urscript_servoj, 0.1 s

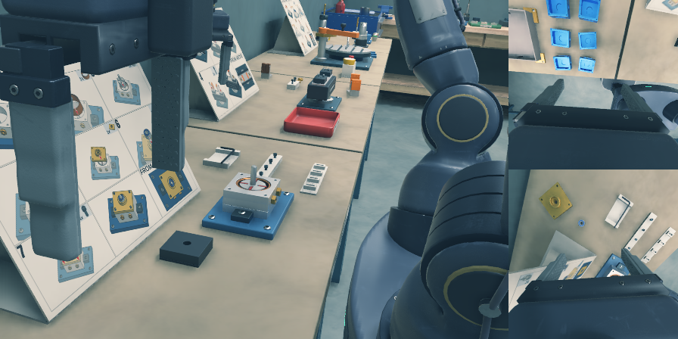R joints 4 27 11 77 -29 76 66, 530 -273 202, 7 -6 -100, -82 -58 -2, 105. L joints -9 -11 -19 97 -23 90 -11, 304 385 283, 0 0 -100, 0 -100 0, 110. Torso joints 530. Base. Camera 167 624 402, 23 -90 -36, -96 -27 7
servoj([0.0754, 0.4625, 0.1844, 1.3493, -0.5142, 1.3307, 1.1556]) # right
rq_move(11) # right
servoj([-0.1521, -0.1932, -0.3395, 1.6930, -0.4080, 1.5645, -0.1948]) # left
rq_move(0) # left
set_torso([0.530])
set_base([0.000, 0.000, 0.0000])

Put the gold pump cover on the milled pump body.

servoj([0.1130, 0.5553, 0.1762, 1.2972, -0.5421, 1.2591, 1.0629]) # right
servoj([-0.1521, -0.1945, -0.3392, 1.6940, -0.4085, 1.5650, -0.1945]) # left
